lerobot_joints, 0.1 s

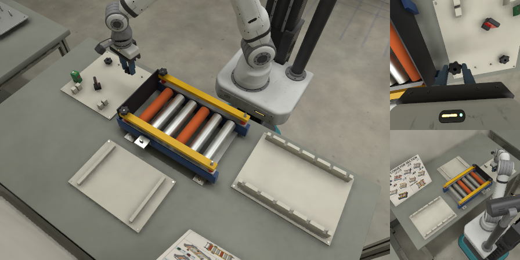R joints 47 20 106 0 53 -41, 397 -365 940, 1 -1 -100, -11 -99 1, 33. Torso joints 416. Base. Camera 910 269 1722, -46 -29 -84, -56 83 2
{"j1.pos": 47.3, "j2.pos": 19.9, "j3.pos": 106.0, "j4.pos": -0.1, "j5.pos": 53.5, "j6.pos": -41.1, "grip.pos": 30, "t1.pos": 416.2, "forward.pos": 0.0, "left.pos": 0.0, "turn_left.pos": 0.0}

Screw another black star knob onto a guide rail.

{"j1.pos": 43.6, "j2.pos": 12.4, "j3.pos": 110.9, "j4.pos": 0.3, "j5.pos": 56.6, "j6.pos": -58.7, "grip.pos": 21, "t1.pos": 416.2, "forward.pos": 0.0, "left.pos": 0.0, "turn_left.pos": 0.0}
